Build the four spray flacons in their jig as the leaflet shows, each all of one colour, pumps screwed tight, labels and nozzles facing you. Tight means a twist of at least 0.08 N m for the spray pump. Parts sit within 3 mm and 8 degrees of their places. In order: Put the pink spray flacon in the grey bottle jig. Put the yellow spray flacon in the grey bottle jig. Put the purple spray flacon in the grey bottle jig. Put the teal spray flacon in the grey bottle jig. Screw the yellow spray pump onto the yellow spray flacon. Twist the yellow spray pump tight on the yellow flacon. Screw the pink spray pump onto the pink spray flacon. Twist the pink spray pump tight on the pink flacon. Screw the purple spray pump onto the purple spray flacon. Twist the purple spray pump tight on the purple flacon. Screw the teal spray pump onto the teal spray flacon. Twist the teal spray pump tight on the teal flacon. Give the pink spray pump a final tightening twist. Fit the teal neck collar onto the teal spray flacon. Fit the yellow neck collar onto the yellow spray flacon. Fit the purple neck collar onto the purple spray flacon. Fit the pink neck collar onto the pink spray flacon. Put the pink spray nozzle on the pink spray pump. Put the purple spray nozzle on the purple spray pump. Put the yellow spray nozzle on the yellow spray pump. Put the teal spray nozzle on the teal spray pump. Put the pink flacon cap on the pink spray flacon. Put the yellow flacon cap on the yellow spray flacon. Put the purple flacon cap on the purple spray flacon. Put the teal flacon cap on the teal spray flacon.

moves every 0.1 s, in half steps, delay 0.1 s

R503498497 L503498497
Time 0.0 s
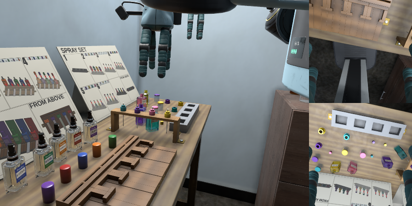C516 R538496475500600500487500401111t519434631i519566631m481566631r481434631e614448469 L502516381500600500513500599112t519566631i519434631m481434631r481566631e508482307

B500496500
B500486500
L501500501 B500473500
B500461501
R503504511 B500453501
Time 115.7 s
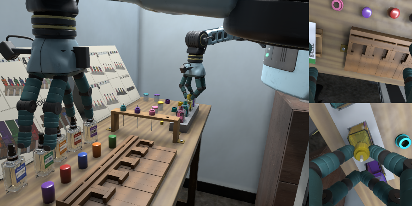C516 R542554479501600500428501569013t519487631i519516631m481505630r481494630e604486522 L464535340501600500513500599112t519566631i519434631m481434631r481566631e526489296

R510500490500572500500
R508500488500572500500
R505500488500570500500
R505500488500564500500
R504498490500554500500
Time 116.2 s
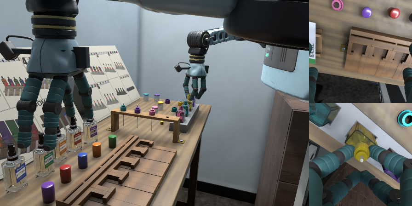C516 R543554477500600499471501596013t519487631i519516631m481505630r481494630e604486522 L464535340501600500513500599112t519566631i519434631m481434631r481566631e526489296

R503498494500538500500
R503498497
hold
hold
hold
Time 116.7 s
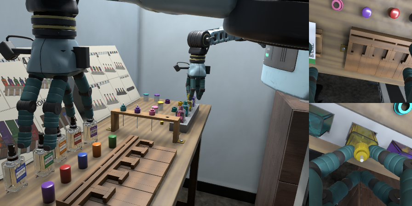C516 R543554476500600499492501600013t519487631i519516631m481505630r481494630e603486522 L464535340501600500513500599112t519566631i519434631m481434631r481566631e526489296

R501500496501516501500
R503500494501530501500
R503500494500528500500
hold
hold
R501498499500502500500
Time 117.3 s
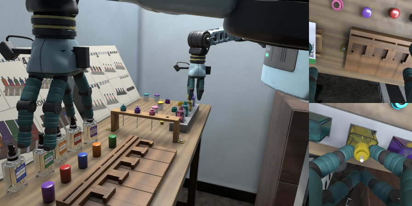C516 R543554475500600499505500600013t519487631i519516631m481505630r481494630e603487522 L464535340501600500513500599112t519566631i519434631m481434631r481566631e526489296

hold
hold
hold
R501500499500512500500
R501500496500524500500
R500500494500542500500
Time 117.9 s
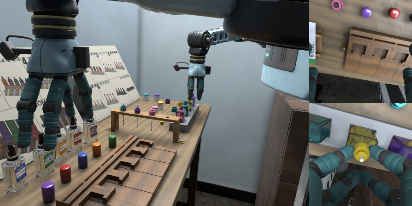C516 R543554475500600499509501600013t519487631i519516631m481505630r481494630e602487522 L464535340501600500513500599112t519566631i519434631m481434631r481566631e526489296

R500500492500554500500
R498500490500564500500
R498500490500568500500
R498500490501568501500
R498502490501566501500
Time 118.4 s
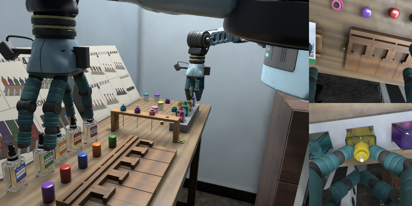C516 R542554474500600499547500588013t519487631i519516631m481505630r481494630e601489522 L464535340501600500513500599112t519566631i519434631m481434631r481566631e526489296

R498502490500558500500
R497500494500546500500
R500500497500528500500
hold
hold
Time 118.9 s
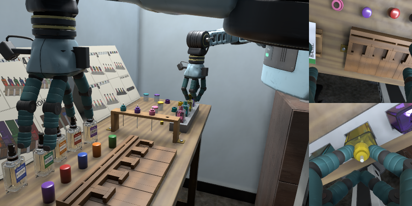C516 R541554472500600500574500567012t519487631i519516631m481505630r481494630e599491522 L464535340501600500513500599112t519566631i519434631m481434631r481566631e526489296

hold
hold
R500500500500512500500
R499500499500524500500
R496500496500542500500
R494500495500556500500
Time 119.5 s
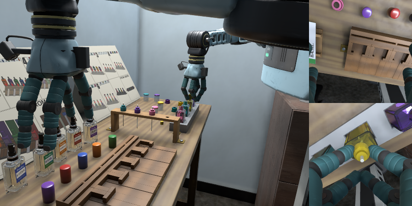C516 R541554472500600500578500563012t519487631i519516631m481505630r481494630e598491522 L464535340501600500513500599112t519566631i519434631m481434631r481566631e526489296

R491500495500564500500
R491500495500568500500
R493500496500568500500
R494500497500566500500
R494500497500558500500
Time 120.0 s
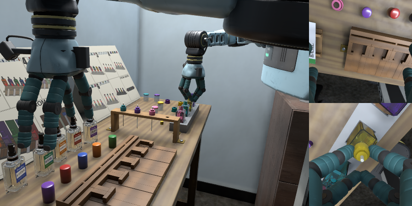C516 R539554471500600500597500524012t519487631i519516631m481505630r481494630e596493522 L464535340501600500513500599112t519566631i519434631m481434631r481566631e526489296

R496500499500546500500i500480491
R497500500500528500500
hold
hold
hold
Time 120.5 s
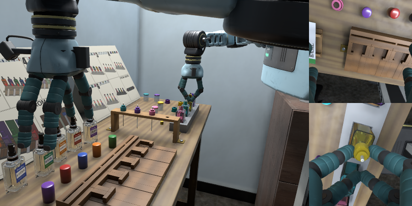C516 R538554471500600500600500494012t519487631i519516631m481505630r481494630e595495522 L464535340501600500513500599112t519566631i519434631m481434631r481566631e526489296

hold
R501500499500512500500
R500500500500524500500
R496500502500542500500
R493500502500554500500
R492500503500564500500
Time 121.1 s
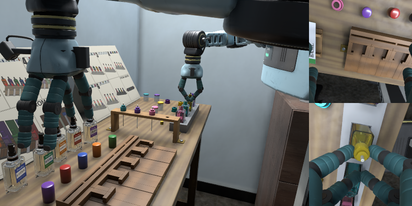C516 R538554471500600500599500483012t519487631i519516631m481505630r481494630e595495522 L464535340501600500513500599112t519566631i519434631m481434631r481566631e526489296

R492500503500568500500
R492500506500568500500
R493500507500566500500
R495500506500558500500
R496500504500546500500
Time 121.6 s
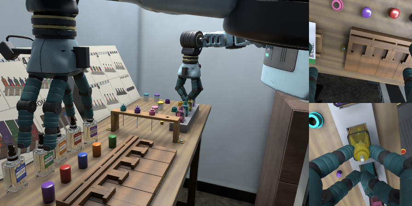C516 R536554472500600500580500441012t519487631i519516631m481505630r481494630e594496522 L464535340501600500513500599112t519566631i519434631m481434631r481566631e526489296

R499500501500528500500
hold
hold
hold
hold
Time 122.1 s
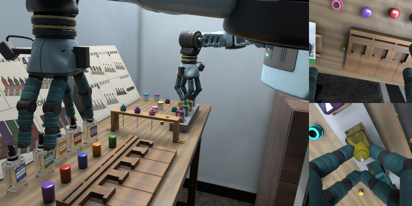C516 R535554473500600500566500425012t519487631i519516631m481505630r481494630e593496522 L464535340501600500513500599112t519566631i519434631m481434631r481566631e526489296

R501500501500512503500
R500500503500524503500
R500500506500542500500
R499500507500554500500
R498500509500564500500
R498500509500568500500
